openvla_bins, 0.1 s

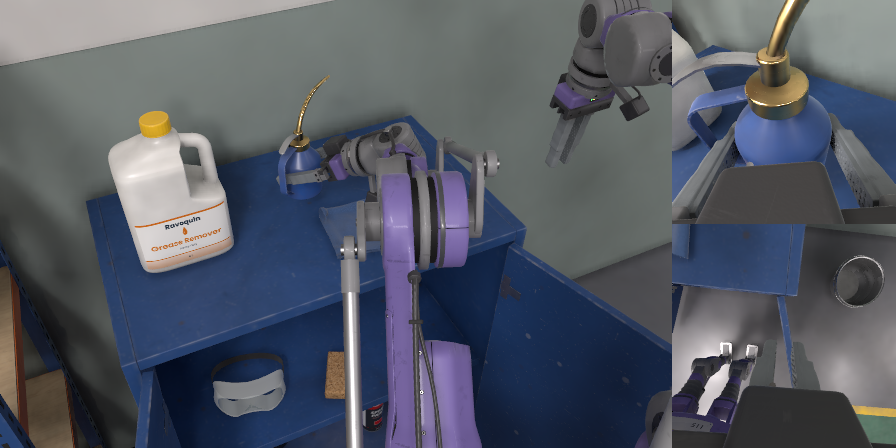R 353 -106 990, -3 67 75, 91 -28 30, 14. L -75 -107 1185, -76 6 65, 51 -58 64, 76. Camera 1680, -3 -76 -65

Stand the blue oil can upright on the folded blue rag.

128 128 128 128 128 128 46 142 134 121 128 131 131 190
